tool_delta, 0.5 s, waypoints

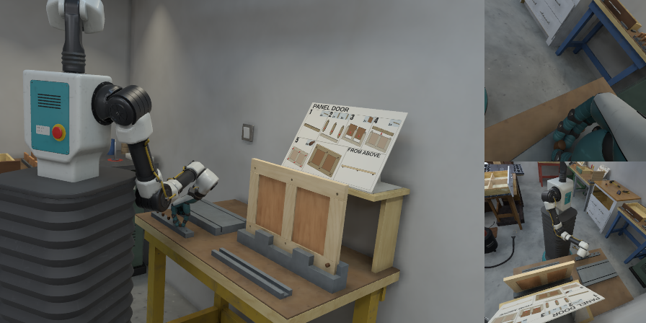R -212 579 1589, 0 100 0, -93 0 36, 7, tips 15 34 125, 24 57 126, 6 56 125, -10 40 66, -22 39 59. Base. Camera 607, 1 19 98, 100 -8 0

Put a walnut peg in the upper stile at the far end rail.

R500500500500500500493t501511497i499494498m500496498r500500498l501500497 B500500500
